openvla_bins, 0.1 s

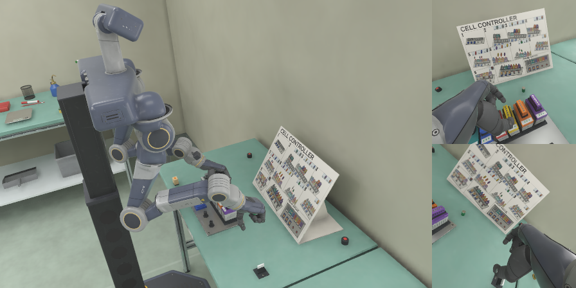R 122 272 1228, 9 87 49, 89 -30 36, 31, tips 15 15 124, 15 79 125, 6 43 74, -10 41 66, -21 39 60. L 26 184 1479, 26 96 7, -92 27 -27, 23, tips 16 -21 124, 15 -72 125, 6 -45 62, -10 -43 56, -22 -42 51. Base. Camera 986, -9 -87 -49

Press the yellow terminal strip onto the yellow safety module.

128 128 128 128 128 128 84 128 128 128 128 128 128 128 128 128 128 128 128 128 128 128 140 125 119 140 128 134 86 128 128 128 128 128 128 128 128 129 128 129 130 128 128 129 128 128 128
